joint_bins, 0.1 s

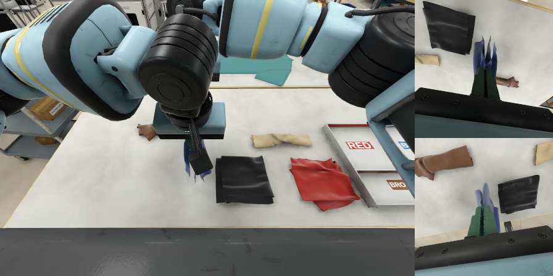R joints 122 3 -91 68 -76 95 66, 513 28 1070, -7 0 -100, 0 -100 0, 4. L joints 118 19 -81 121 89 -99 102, 370 28 1070, 21 0 -98, 0 100 0, 2. Torso joints 453. Base. Head 0 52. Camera 160 0 1362, 62 0 -79, 0 -100 0

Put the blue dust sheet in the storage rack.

128 127 128 127 128 128 128 0 128 129 128 128 128 128 128 0 128 130 114 128 128 128
